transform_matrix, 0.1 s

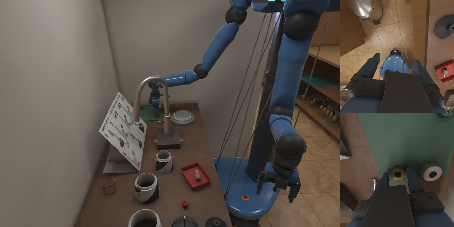R 546 -378 34, 0 0 -100, -28 -96 0, 50. L 331 520 146, 0 0 -100, 78 -62 0, 94. Base. Camera 804 867 780, -24 -82 -51, -95 30 -4
right matrix: 0.959 -0.284 0.000 0.546 -0.284 -0.959 0.000 -0.378 0.000 0.000 -1.000 0.034; gripper: 0.050
left matrix: 0.622 0.783 -0.003 0.331 0.783 -0.622 -0.001 0.520 -0.002 -0.002 -1.000 0.146; gripper: 0.094
base: 0.000 0.000 0.000

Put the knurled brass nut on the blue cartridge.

right matrix: 0.959 -0.284 0.002 0.548 -0.284 -0.959 0.000 -0.379 0.002 0.000 -1.000 0.024
base: 0.000 0.000 0.001
